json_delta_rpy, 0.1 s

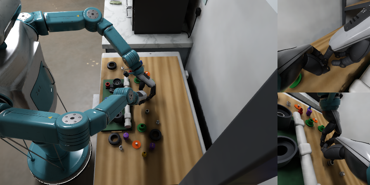R 586 -32 39, 0 -1 -100, 78 63 -1, 0, tips 32 78 94, 28 110 121, 5 40 64. L 629 19 36, -11 -41 -91, -97 25 0, 10, tips 16 -33 125, 21 -57 126, 4 -58 125. Base. Camera 526 -589 900, 6 60 -80, 100 -6 3

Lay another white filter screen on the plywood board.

{"right": {"position": {"x": 0.0, "y": -0.5, "z": 3.7}}, "left": {"grip": 0.00, "thumb": {"thumb_x": 0.4, "thumb_y": -2.0, "thumb_z": -1.0}, "index": {"index_x": 0.0, "index_y": 2.7, "index_z": -0.8}}}
